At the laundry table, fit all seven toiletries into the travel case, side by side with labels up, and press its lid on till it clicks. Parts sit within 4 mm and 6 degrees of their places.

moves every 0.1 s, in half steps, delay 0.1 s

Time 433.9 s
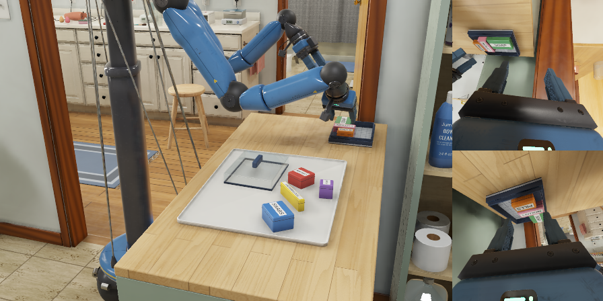C523 R591626619532577556413500549060e505605617 L586605690554577465555500584070e495609731

R471500455500536500500
R473502456500534500500
R475500460500534500500
R475500460500536500500
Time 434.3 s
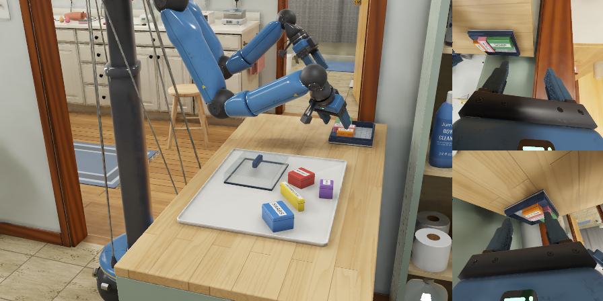C523 R586627610544576547427500568062e494611618 L586605690554577465555500584070e495609731

R475500460500536500500
R477500461500534500505
R477500461500534500503
R477500461500536500500
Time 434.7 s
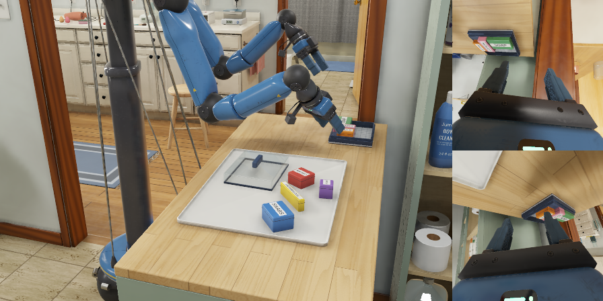C523 R580626600557576532451500587062e486615620 L586605690554577465555500584070e495609731

R477500461500536500504
R477500461500534500500
R476500462500534500500
R474500461500536500500
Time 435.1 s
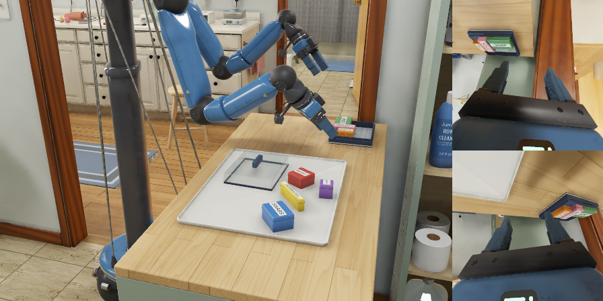C523 R574627591563576516476500597065e480618622 L586605690554577465555500584070e495609731

R474500461500536500500
R474500461500536500500
R474500461499534502500
R474498461498534499500
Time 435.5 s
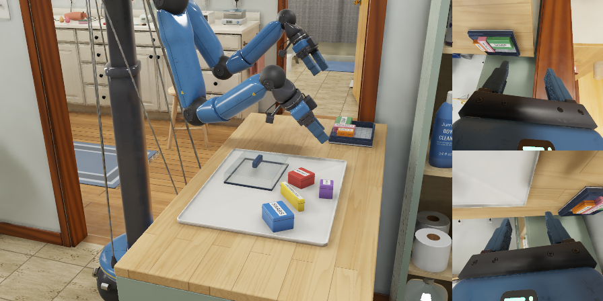C523 R568627582565576498504499600066e474619625 L586605690554577465555500584070e495609731

R473498459498536499503
R472500458500536500500
R471500459500536500504
R471500459500536500500
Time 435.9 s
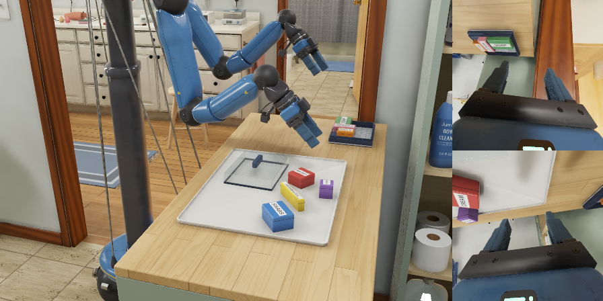C523 R563626574563576482527500596069e471620627 L586605690554577465555500584070e495609731

R469500458499534502500
R467500457499534502500
R465500456500536500500
R465500454500536500505
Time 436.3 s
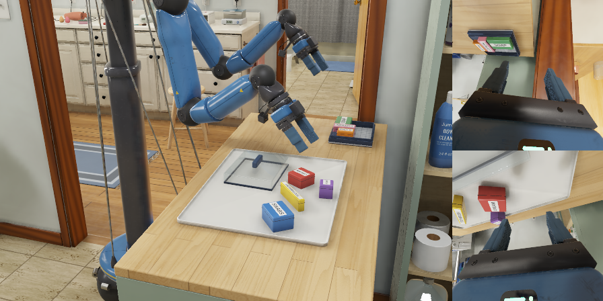C523 R555627564554576464555500583070e469621628 L586605690554577465555500584070e495609731

R464502451500534500503
R469506449500532500500
R478512455500528500500
R492516467497520501500
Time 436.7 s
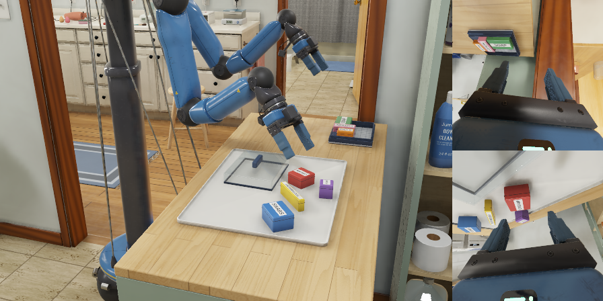C523 R548628553544576452575499567075e469621628 L586604690554577465555500584070e495609731

R499512483497512501500
R499504495500506500500
R498500499
hold
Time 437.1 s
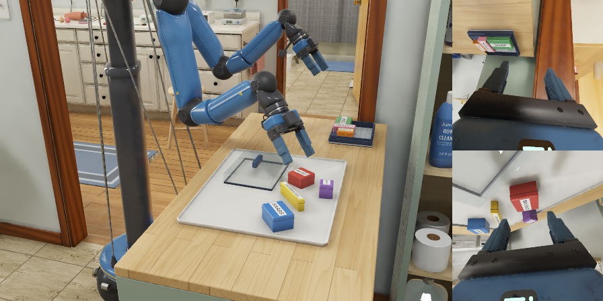C523 R548630549539576448580500560073e470620627 L586605690554577465555500584070e495609731

hold
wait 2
R504512498
R509526493
R508534491
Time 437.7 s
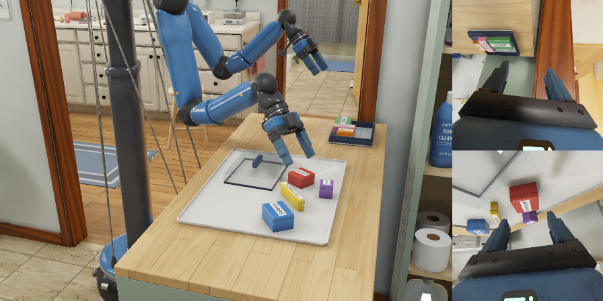C523 R548632549539576448580500560073e470620627 L586605690554577465555500584070e495609731

R508532491
R507528492
R504522493
R502512497
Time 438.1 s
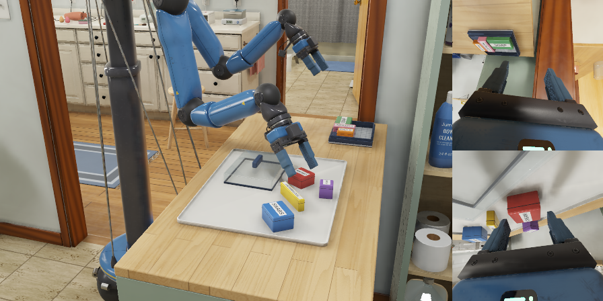C523 R550639547539576448580500560073e470620627 L586605690554577465555500584070e495609731

hold
hold
R500500500500500500462
hold
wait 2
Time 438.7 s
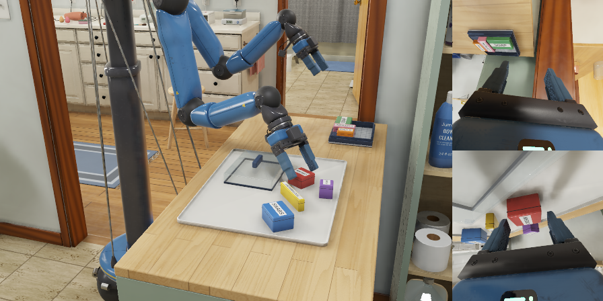C523 R550640546539576448580500560073e470620627 L586605690554577465555500584070e495609731

hold
hold
R499496502
R499480502500498500500
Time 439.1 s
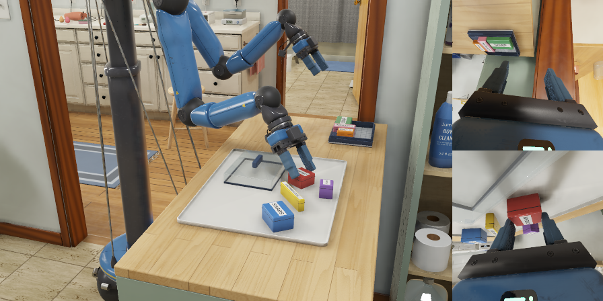C523 R550640546539576448580500560052e470620627 L586605690554577465555500584070e495609731

R502462504500496500500
R512444514500494500500
R527436530500490500500
R543452549500486500500
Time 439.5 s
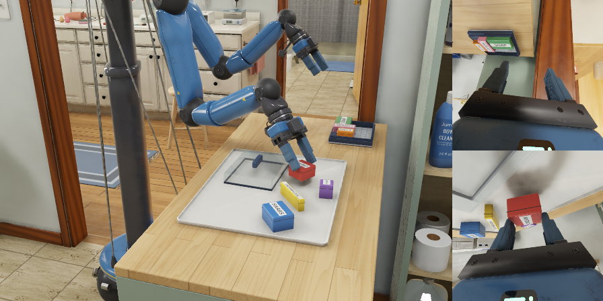C523 R551634547540576449579500562052e472620625 L586605690554577465555500584070e495609731

R558476567500484500500
R565490575500484500500
R565498578500482500500
R564500580500482500500
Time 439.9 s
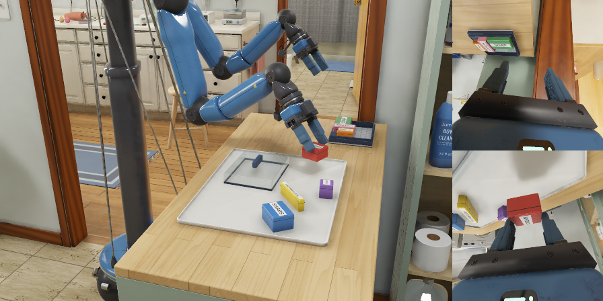C523 R563626562546576454570500571052e477619626 L586605690554577465555500584070e495609731

R565498578501482498500
R564498577501480498500
R564500577500480500500
R565500578500480500500
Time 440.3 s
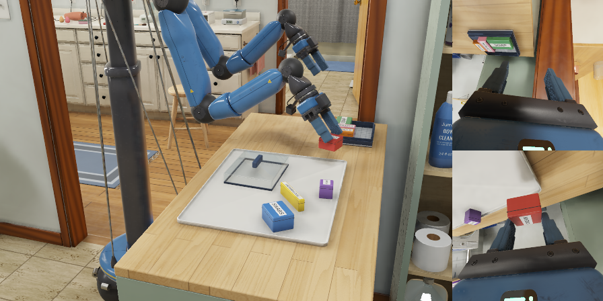C523 R578626579552576461560500580052e481618628 L586605690554577465555500584070e495609731

R564498580501482498500
R563498579501482498500
R564498577500482500500
R564498577500482500500
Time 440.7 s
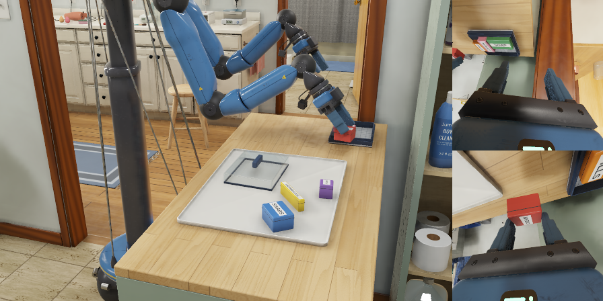C523 R592626597557576469548500588052e488616631 L586605690554577465555500584070e495609731

R563500579502484501500
R560500575502486501500
R555498568501488498500
R539502551501490498500
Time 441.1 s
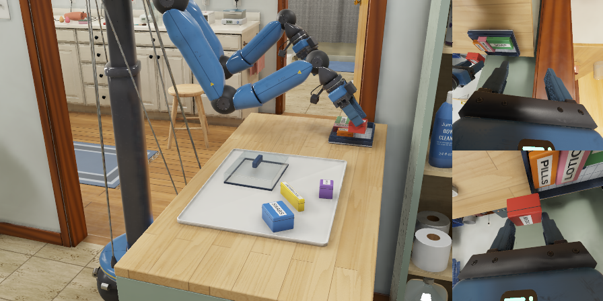C523 R606626614560576476537500593052e498612635 L586605690554577465555500584070e495609731

R523506532500494500500
R510504515
R502500504
hold
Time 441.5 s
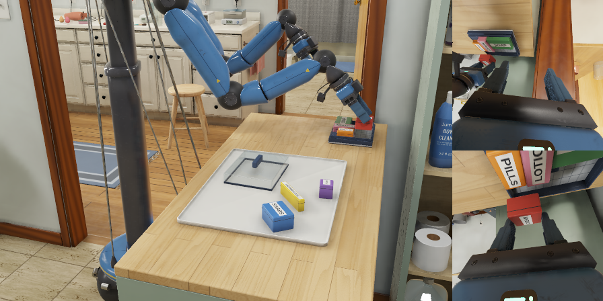C523 R613627622561576479533500595052e502610637 L586605690554577465555500584070e495609731

hold
R500504500
R499510502501500498500
R499514502
R497516501
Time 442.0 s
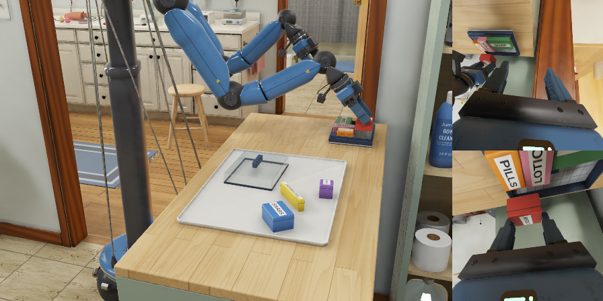C523 R613628622561576479533500595052e501610637 L586605690554577465555500584070e495609731

R497520501
R495522501
R495520501
R499516502
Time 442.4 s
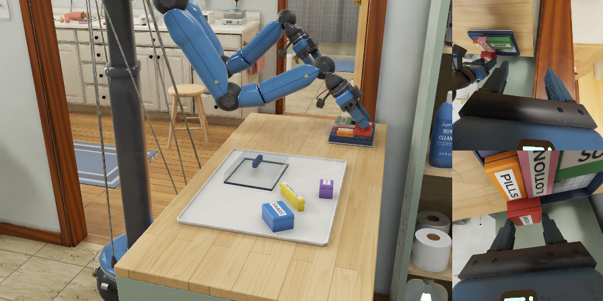C523 R612633622562576479533499595052e500611637 L586605690554577465555500584070e495609731

R500516500
R499516497
R498516496
R497514498
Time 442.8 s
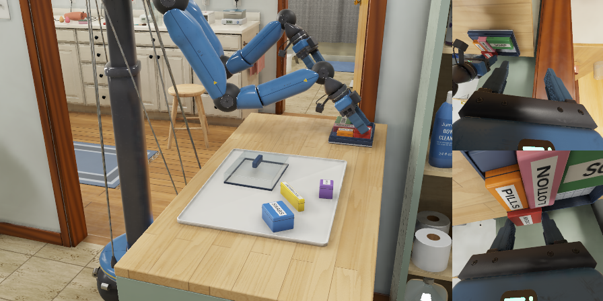C523 R612637622562576479533499595052e499612637 L586605690554577465555500584070e495609731

R498510499
hold
R500500500
hold
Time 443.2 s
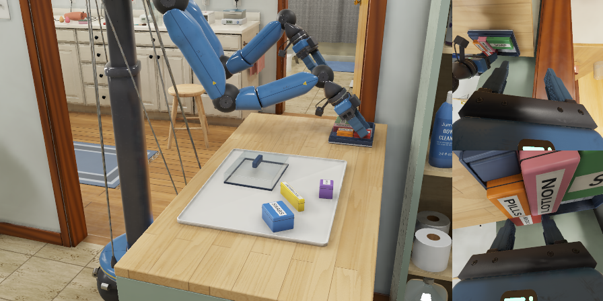C523 R612639622562576479533499595052e498612637 L586605690554577465555500584070e495609731

hold
R500500500498500499515
R498500499498500499507
hold
hold
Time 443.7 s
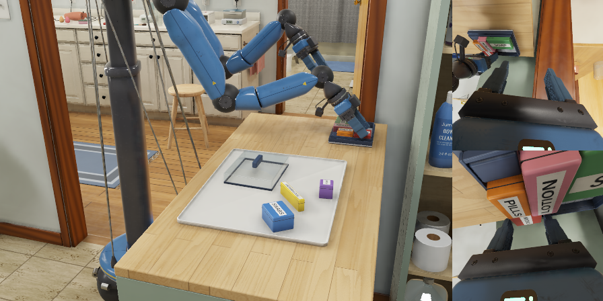C523 R612639621562575479533500595066e498612637 L586605690554577465555500584070e495609731

hold
hold
R500494500
R500476500
R498458496
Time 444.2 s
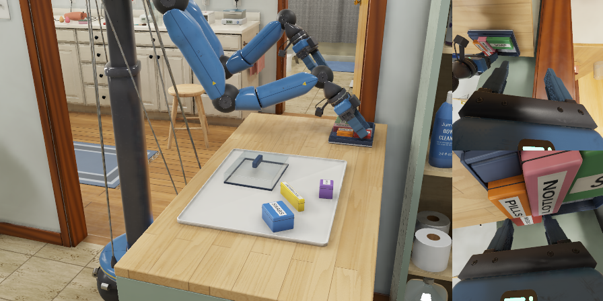C523 R612639621562576479533500595059e498612637 L586605690554577465555500584070e495609731

R487446478
R474444454500498500503
R457464431
R447488413500498500500
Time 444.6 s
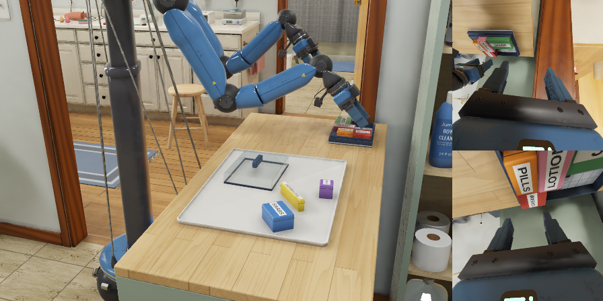C523 R610630618562575479532500595059e498612635 L586605690554577465555500584070e495609731

R445500407500496500500
R445502407500496500503
R445500407500498500495
R444498409500498500500
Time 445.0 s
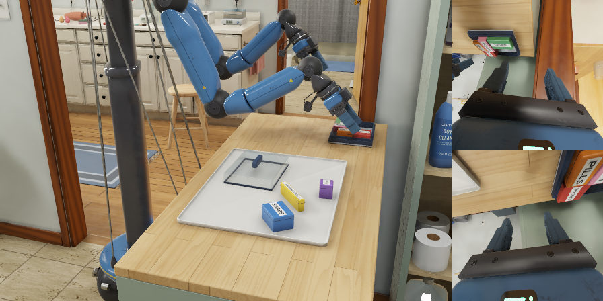C523 R597627597563575481529500596062e490615629 L586605690554577465555500584070e495609731

R444500409500496500500
R445500407500496500505
R445498407498496499500
R444498409
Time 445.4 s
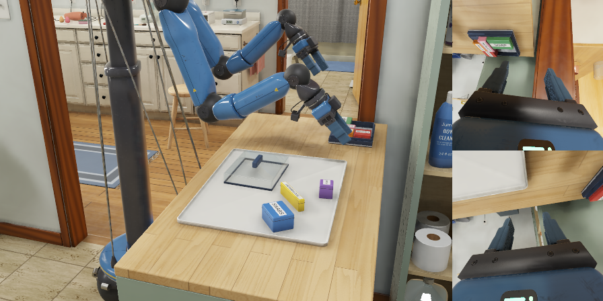C523 R586627579564575483527499596057e485616622 L586605690554577465555500584070e495609731

R444500409500498500500
R445500407500496500500
R445500407500496500503
R444500409
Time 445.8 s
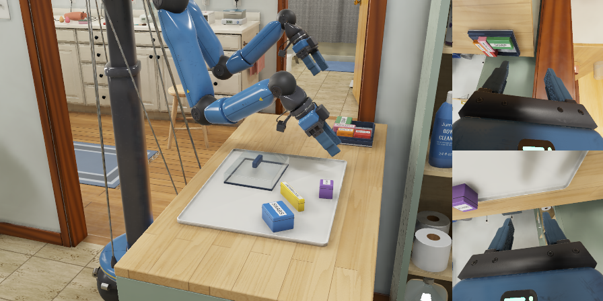C523 R573627556565575485524500597057e481615615 L586605690554577465555500584070e495609731

R448500411500498500495
R454500417
R475502436497498501500
R494506459497498501505
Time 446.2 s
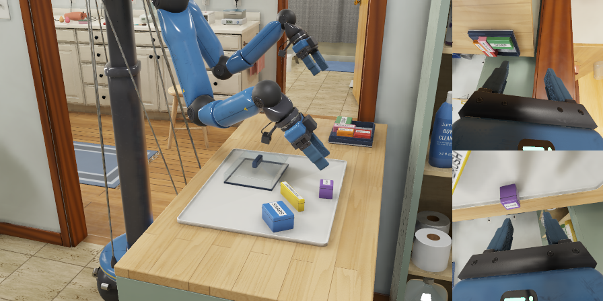C523 R561627536565575486522499598060e480612605 L586605690554577465555500584070e495609731

R502504480
hold
hold
hold
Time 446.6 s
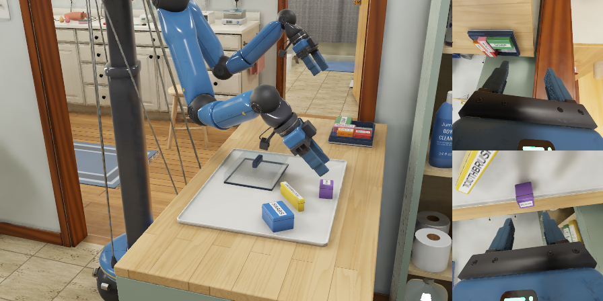C523 R561628530565575486521500598055e481611601 L586605690554577465555500584070e495609731

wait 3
R500500500
hold
R500500500
hold
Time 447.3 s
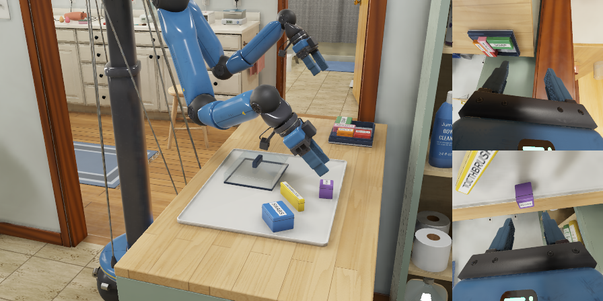C523 R561628530565575486521500598055e481611602 L586605690554577465555500584070e495609731

R500500500
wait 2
R505512499
R511526497500502500500
R514530496
R513532498
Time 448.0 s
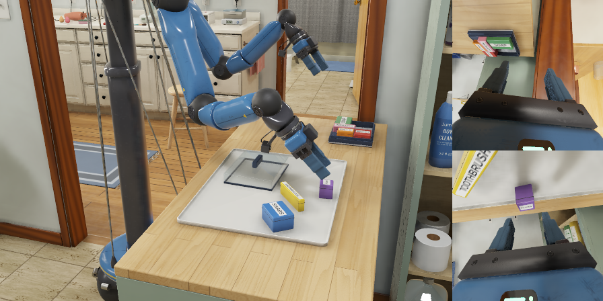C523 R562631530565575485522500598055e481611602 L586604690554577465555500584070e495609731

R511528497
R508522498
R504510500
hold
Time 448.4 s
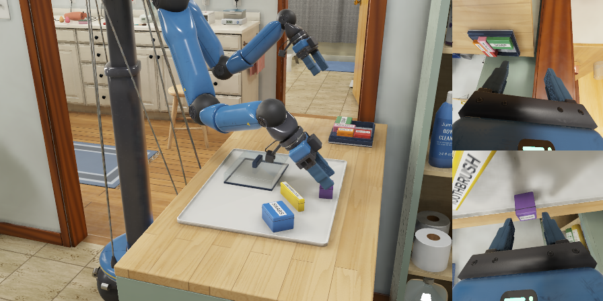C523 R564637529565575485522500598055e482611602 L586605690554577465555500584070e495609731

hold
R500500500500500500462
hold
hold
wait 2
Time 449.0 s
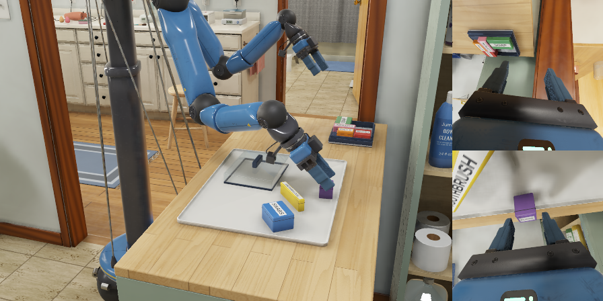C523 R565638529565575485522500598050e482611602 L586605690554577465555500584070e495609731

hold
R498496499
R499478502
R501458505
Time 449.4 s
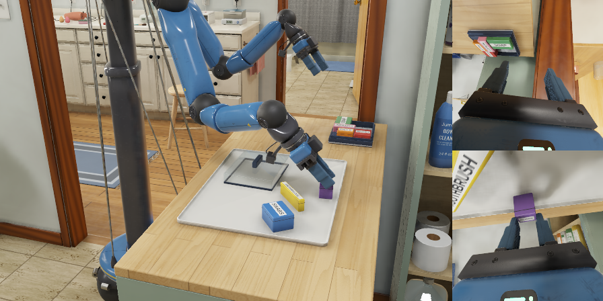C523 R565637529565575485522500598034e482610602 L586605690554577465555500584070e495609731

R511442520500502500500
R520436542
R532454568500502500500
R542482585
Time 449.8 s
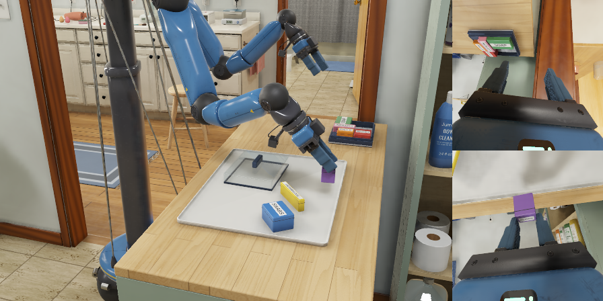C523 R567626534565575484523501597034e484610603 L586604690554577465555500584070e495609731

R545496594501502498500
R545498596501504498500
R545498596
R545500594500502500500
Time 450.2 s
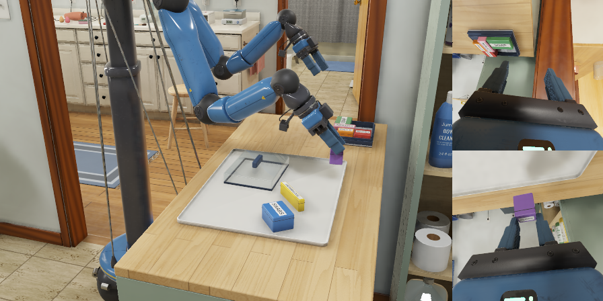C523 R577623554565574483525500597034e485614613 L586605690554577465555500584070e495609731

R545500594500502500500
R545500596500502500500
R545498594500502500500
R545498594500502500500
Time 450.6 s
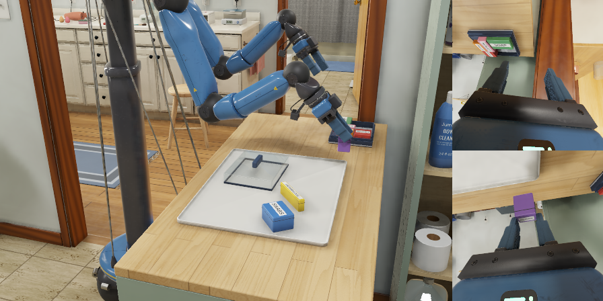C523 R587623575564575482527500596034e487615621 L586605690554577465555500584070e495609731

R545500596503502499500
R545500596503504499500
R545498594
R545498594500502500500
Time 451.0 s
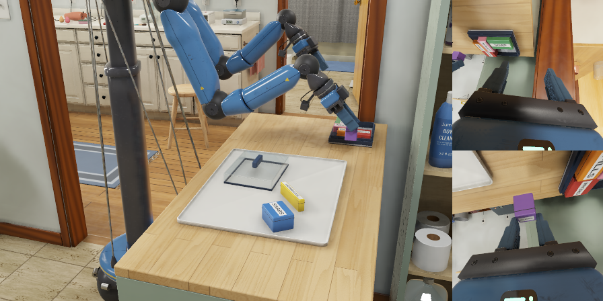C523 R597624596564575480530500595034e491615628 L586605690554577465555500584070e495609731

R545500594
R544500595500502500500
R543498593
R539500583500502500500
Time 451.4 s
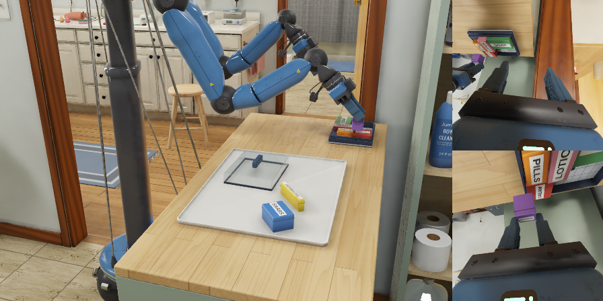C523 R607624618563575479532500595034e497612635 L586605690554577465555500584070e495609731

R530504564
R520506542
R509504519
R501500505
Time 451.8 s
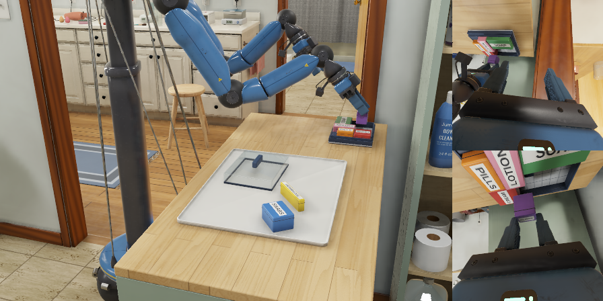C523 R613624631563575478533500595034e503610641 L586605690554577465555500584070e495609731

hold
hold
R500506500
R500514500
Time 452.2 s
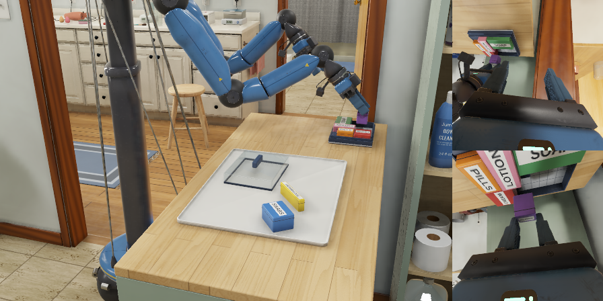C523 R614625633563575479532500595034e503609641 L586605690554577465555500584070e495609731

R500520500499500497500
R500524500
R498520499
R497516498
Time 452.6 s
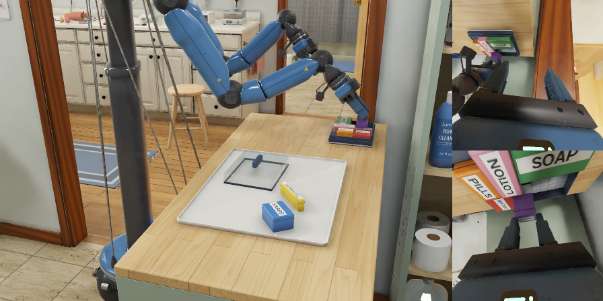C523 R614629633564574478532500595034e501610641 L586605690554577465555500584070e495609731

R498514496
R498516499
R498518499
R497518501
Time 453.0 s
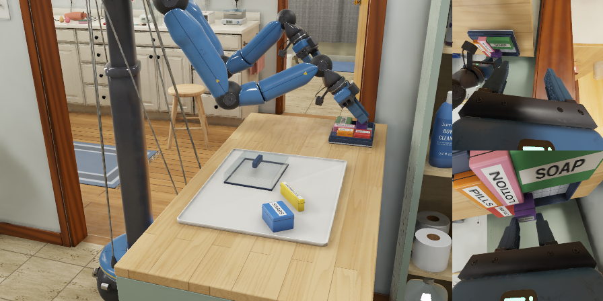C523 R614633632564574479532500595034e500611641 L586605690554577465555500584070e495609731

R497512501
R497508501
R497506501
R498504499
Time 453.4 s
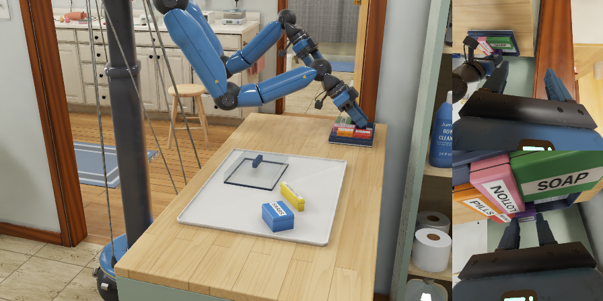C523 R614635633564574478532500595034e499612641 L586605690554577465555500584070e495609731

hold
hold
R500500500499500502514
R500500500500500500507
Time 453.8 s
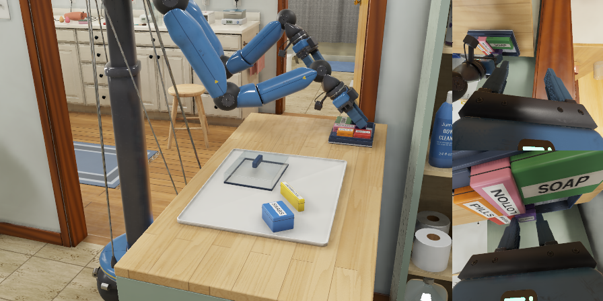C523 R614636633564574478532500595034e498612641 L586605690554577465555500584070e495609731

hold
hold
hold
hold
